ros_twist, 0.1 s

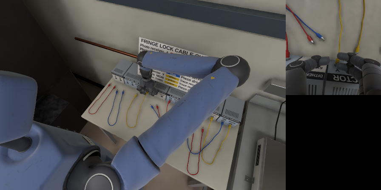R 662 -57 76, 1 1 -100, -8 100 1, 17, tips 0 -20 158, 15 19 160, -15 20 160. Base. Camera 135 -369 1001, 45 31 -84, 47 -88 -7

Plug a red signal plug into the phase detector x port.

twist: {linear: {x: -0.035, y: -0.088, z: 0.000}, angular: {x: -0.06, y: 0.07, z: 0.60}}
gripper: {position: 0.016}
thumb: {thumb_x: 0.000, thumb_y: 0.000, thumb_z: 0.000}
index: {index_x: 0.000, index_y: 0.000, index_z: 0.000}
middle: {middle_x: 0.000, middle_y: 0.000, middle_z: 0.000}
cmd_vel: {linear: {x: 0.000, y: 0.000}, angular: {z: 0.00}}
